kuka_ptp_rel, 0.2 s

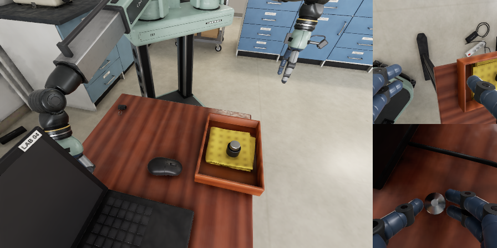R joints 47 78 242 18 -51 53, 613 -680 31, 49 -16 -86, -31 -95 0, 28, tips 0 -24 145, 12 21 147, -12 23 146. L joints -4 94 163 11 -85 129, 666 80 182, 14 -20 -97, 56 -79 24, 84, tips 0 51 145, 12 -50 147, -12 -50 147. Torso joints 624. Camera 967 -532 532, -58 37 -73, 52 85 1

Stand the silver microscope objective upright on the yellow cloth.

R: GRIP(21.0)
R: SET_thumb({thumb_x 0.0, thumb_y 2.4, thumb_z 0.0})
R: SET_index({index_x 0.0, index_y -2.9, index_z 0.0})
R: SET_middle({middle_x 0.0, middle_y -2.3, middle_z 0.0})
L: GRIP(84.0)
